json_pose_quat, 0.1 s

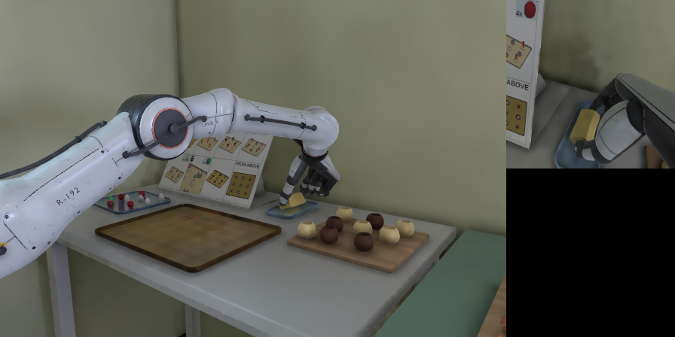R 903 -26 43, 3 49 -87, 100 -7 0, 45, tips 21 20 176, 21 110 178, 9 62 104, -14 57 92, -30 55 84. Base. Camera -85 -568 343, 81 56 -19, 57 -82 -1
{"arm": {"position": [0.903, -0.026, 0.043], "rotation": [0.174, -0.708, -0.659, -0.183], "gripper": 0.045, "thumb": [0.021, 0.020, 0.176], "index": [0.021, 0.110, 0.178], "middle": [0.009, 0.062, 0.104], "ring": [-0.014, 0.057, 0.092], "little": [-0.030, 0.055, 0.084]}, "base": [0.000, 0.000, 0.000]}

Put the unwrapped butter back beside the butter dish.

{"arm": {"position": [0.903, -0.027, 0.042], "rotation": [0.208, -0.699, -0.647, -0.222], "gripper": 0.030, "thumb": [0.022, 0.024, 0.176], "index": [0.021, 0.107, 0.178]}}
